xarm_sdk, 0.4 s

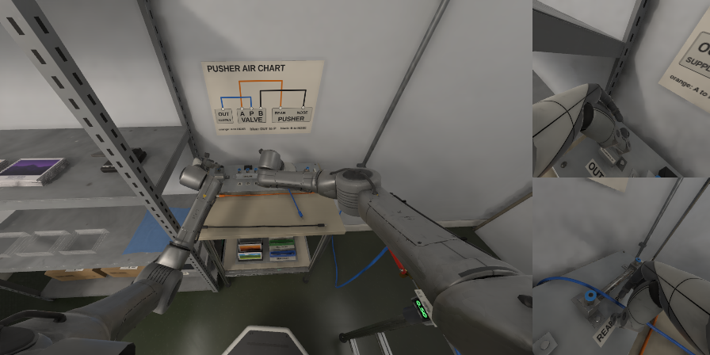R 789 -47 36, 22 10 -97, 44 -90 0, 19, tips 15 26 135, 17 76 136, 7 47 80, -11 44 71. L 788 288 118, 69 -45 -56, -53 -85 2, 5, tips 17 -35 122, 19 -66 124, 7 -47 80, -11 -44 71. Base. Head 3 44. Camera 139 6 668, 71 4 -70, 5 -100 0
right.set_servo_cartesian([788.9, -47.1, 35.5, 179.8, -14.3, 25.9])
right.set_gripper_position(156)
right.move_thumb(14.5, 26.1, 134.5)
right.move_index(16.5, 75.9, 135.7)
right.move_middle(6.9, 46.7, 79.9)
right.move_ring(-10.8, 43.5, 71.1)
left.set_servo_cartesian([787.9, 287.7, 117.5, 177.9, -55.7, -30.5])
left.set_gripper_position(41)
left.move_thumb(17.2, -35.4, 122.0)
left.move_index(18.6, -66.1, 123.6)
left.move_middle(7.0, -47.2, 80.3)
left.move_ring(-11.0, -43.5, 71.4)
base.move(0.0, 0.0, 0.0)
head.move(3.1, 44.0)

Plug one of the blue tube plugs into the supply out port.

right.set_servo_cartesian([788.9, -47.1, 35.2, 179.8, -14.4, 25.9])
right.set_gripper_position(81)
right.move_thumb(15.6, 32.6, 134.6)
right.move_index(16.5, 69.6, 135.7)
right.move_middle(6.8, 47.2, 79.7)
right.move_ring(-10.8, 43.6, 70.8)
left.set_servo_cartesian([787.9, 287.9, 117.5, 177.9, -55.7, -30.5])
left.set_gripper_position(45)
left.move_thumb(17.4, -35.4, 122.2)
left.move_index(18.8, -65.5, 123.9)
left.move_middle(6.9, -47.2, 79.8)
left.move_ring(-11.0, -44.4, 70.7)
base.move(0.1, 0.0, 0.0)
